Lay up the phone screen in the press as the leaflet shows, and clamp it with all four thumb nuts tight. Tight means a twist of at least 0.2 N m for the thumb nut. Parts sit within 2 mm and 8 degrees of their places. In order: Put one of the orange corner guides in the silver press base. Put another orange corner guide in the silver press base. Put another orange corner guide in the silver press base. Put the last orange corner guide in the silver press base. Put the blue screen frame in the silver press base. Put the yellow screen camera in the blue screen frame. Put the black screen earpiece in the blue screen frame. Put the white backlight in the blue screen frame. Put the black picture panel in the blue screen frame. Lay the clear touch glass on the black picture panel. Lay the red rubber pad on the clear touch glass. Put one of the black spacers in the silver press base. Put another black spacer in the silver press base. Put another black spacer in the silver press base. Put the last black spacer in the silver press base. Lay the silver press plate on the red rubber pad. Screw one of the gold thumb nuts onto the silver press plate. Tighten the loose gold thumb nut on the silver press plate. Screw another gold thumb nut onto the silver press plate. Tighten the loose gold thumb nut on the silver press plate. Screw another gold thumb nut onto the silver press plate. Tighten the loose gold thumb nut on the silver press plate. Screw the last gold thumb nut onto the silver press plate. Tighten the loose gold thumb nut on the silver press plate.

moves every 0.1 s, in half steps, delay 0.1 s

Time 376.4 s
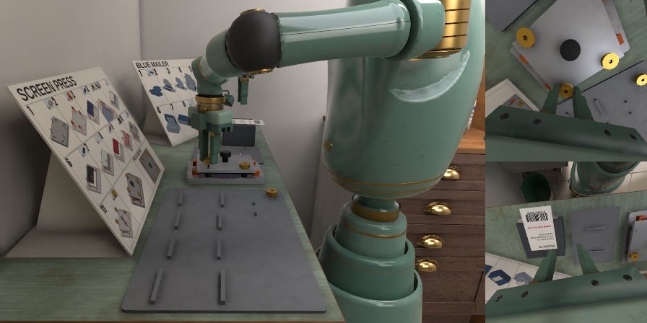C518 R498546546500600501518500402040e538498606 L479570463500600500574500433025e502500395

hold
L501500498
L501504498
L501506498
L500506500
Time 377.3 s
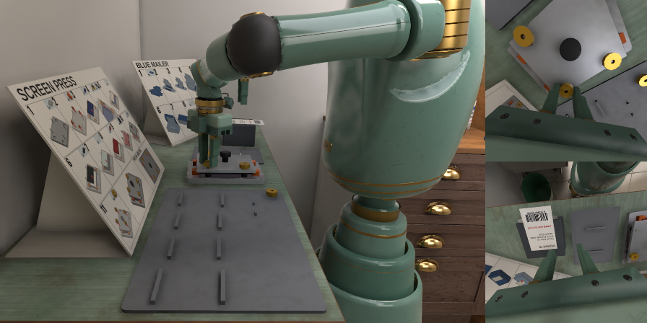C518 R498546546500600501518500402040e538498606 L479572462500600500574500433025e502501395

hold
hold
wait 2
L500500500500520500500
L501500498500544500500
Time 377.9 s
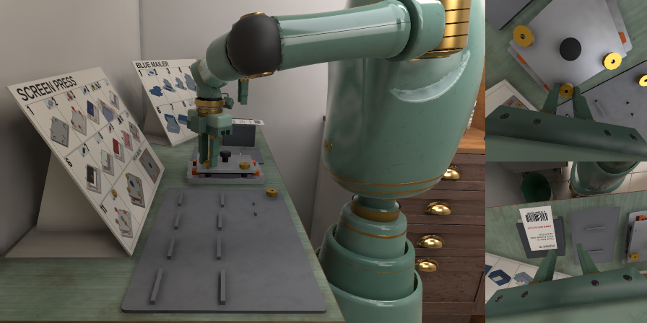C518 R498546546500600501518501402040e538498606 L479572462500600500573500431025e502501395

L501500498500566500497
L501500498500582500500
L501500498500590500500
L501502498500592500500
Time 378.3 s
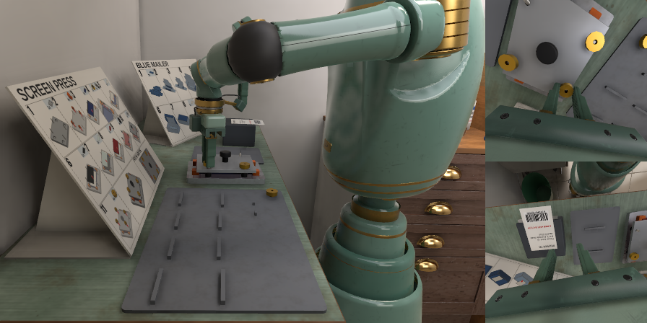C518 R498546546500600501518500402040e538498606 L479572462500600500527500404025e502503395

L501502498500592500500e506524499
L501502498500590500500e506524499
L501502498500590500500e506520499
L501500498500592500500
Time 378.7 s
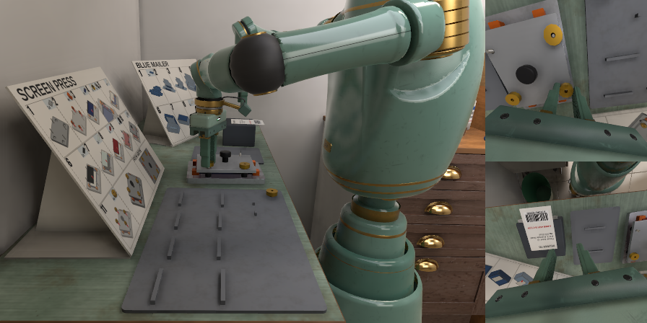C518 R498547546500600501518500402040e538498606 L479572462500600500460500409025e503507395

L501500498500592500500
L501502498500592500500
L501500498500590500500
L501500498500592500500
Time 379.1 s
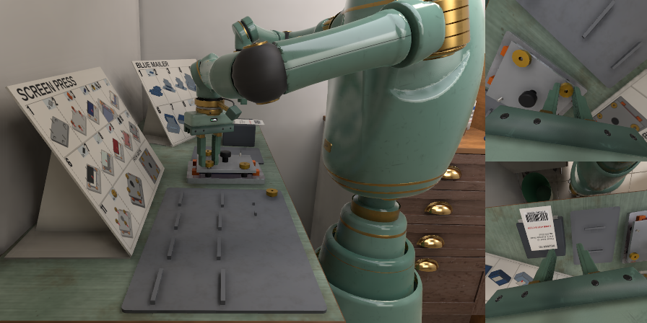C518 R498546546500600501518500402040e538498606 L479572462500600500410500455025e504511395

L501500498500592500500
L501500498500592500500
L499500497500592500500
L499500497500592500500
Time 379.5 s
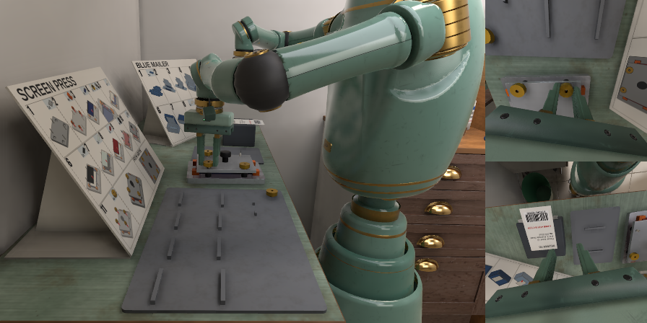C518 R498546546500600501518500402040e538498606 L479572462500600500403500524025e505514395

L499500497500590500500e509520501
L499500497500590500500
L499500497499592502500
L499502497499590502500
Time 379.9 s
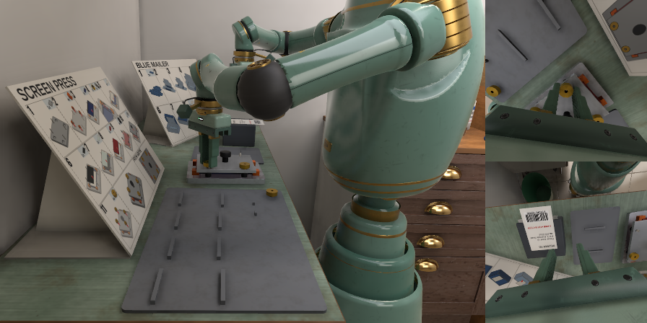C518 R498546546500600501518500402040e538498606 L479572462501600500440500580025e507517395

L499500497500592500500
L499500497500592500500
L499500497500592500500
L499500497500592500500
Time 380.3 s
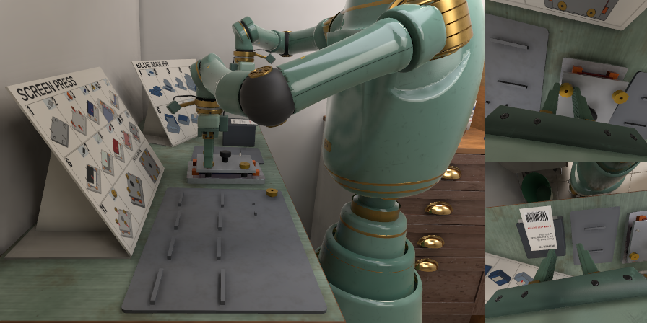C518 R498547546500600500518500402040e538498606 L479572462501600500505500600025e508520396

L499500497500592500500e508520503
L499500497502592501500e509522504
L498498499502592501500e507518504
L498498499500590500500
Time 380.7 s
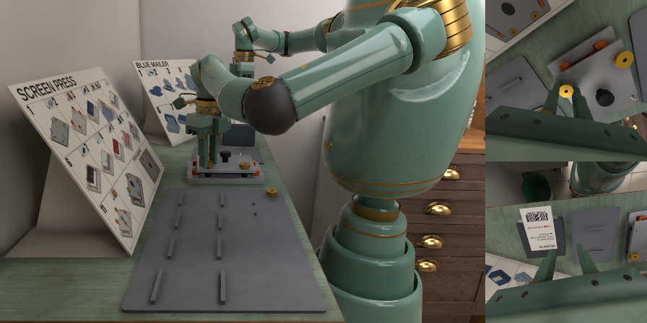C518 R498546546500600501518500402040e538498606 L479572462501600500568499573025e509524397

L498498499500590500500
L499500497500588500500
L499500497501574503500
L499500497502554501500
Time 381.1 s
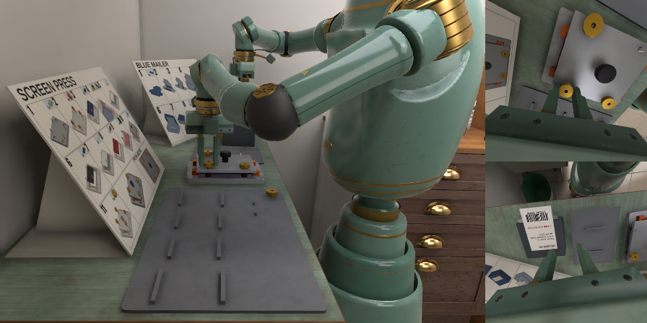C518 R498546546500600501518500402040e538498606 L479572462501600500599499516025e510526398

L499500497500530500500
hold
hold
L499500497500500500511
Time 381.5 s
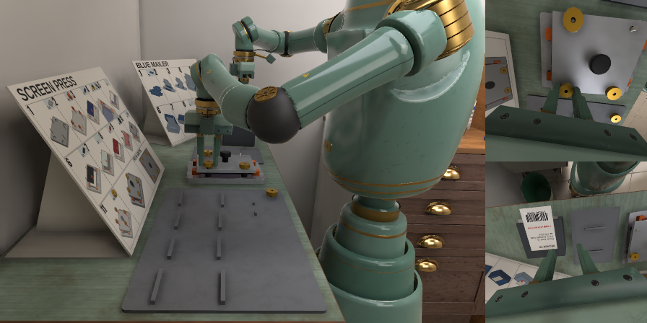C518 R498546546500600501518500402040e538498606 L479572462500600500600500496025e511528398

hold
hold
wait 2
L502500501
L502500501500496500500
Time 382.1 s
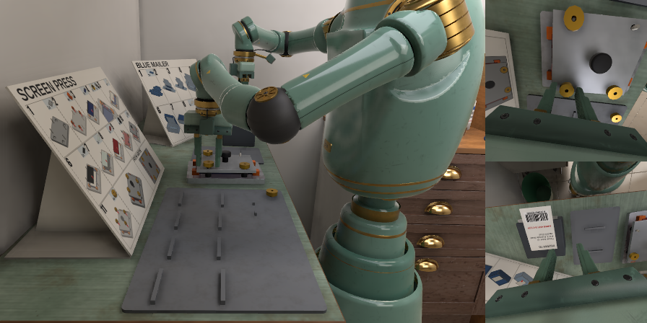C518 R498546546500600501518500402040e538498606 L479573462500600500600500496036e511528398

L502500501500472500500
L502498501500444500500
L501498498500418500500e497492498
L501500498500402500500
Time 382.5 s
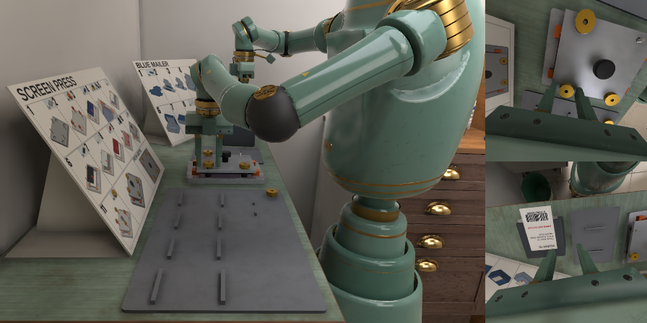C518 R498546546500600501518500402040e538498606 L479573462500600500598500518036e510527397

L502500501500394500500
L502498501500392500500
L500498500498392499500
L500498500500392500500
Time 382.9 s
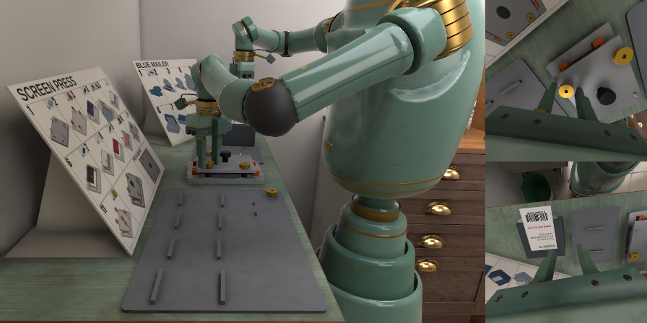C518 R498546546500600501518500402040e538498606 L479573462500600501558499582036e509524396

L502498501500392500500
L501498498500392500500e495488497
L501498498500392500500e497490498
L501500498500392500500
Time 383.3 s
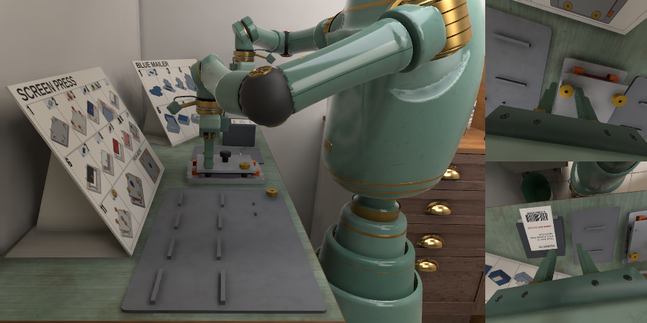C518 R498546546500600501518500402040e538498606 L479573462500600500480500598036e508520396

L501500498500392500500
L502500501500392500500
L502498501500392500500
L500498500500392500500
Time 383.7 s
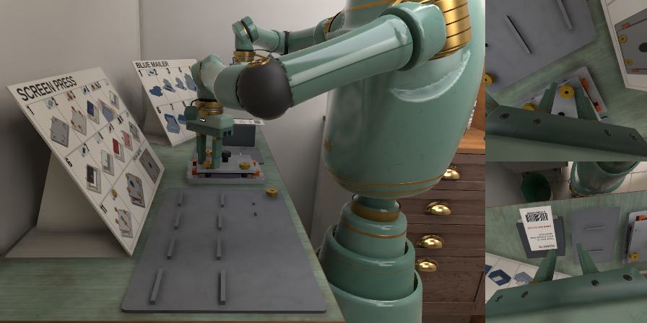C518 R498546546500600501518500402040e538498606 L479573462500600500415499552036e506516395

L500498500501394498500
L500498500501392498500
L500498500500392500500
L501498498500392500500e496486499
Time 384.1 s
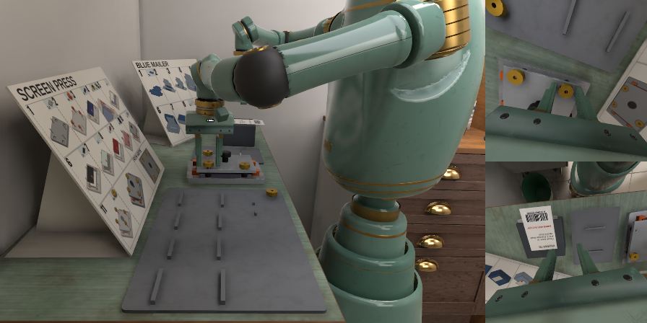C518 R498546546500600501518501402040e538498606 L479573462500600500404500473036e505512395

L503498499500392500500e496488499
L500498500500392500500e494484501
L502500501500392500500e494482501
L501500498500392500500e496484502
